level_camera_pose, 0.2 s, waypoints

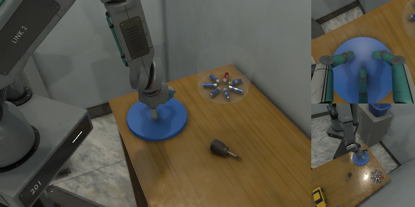R -43 658 715, 6 87 50, 81 25 -53, 52, tips 0 -34 147, 29 17 146, -29 17 146. Camera 703, -5 68 73, 100 7 0
R489664429506587550581525447052t500500500i500500500m500500500

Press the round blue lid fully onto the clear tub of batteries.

R486666422506587550581525446053
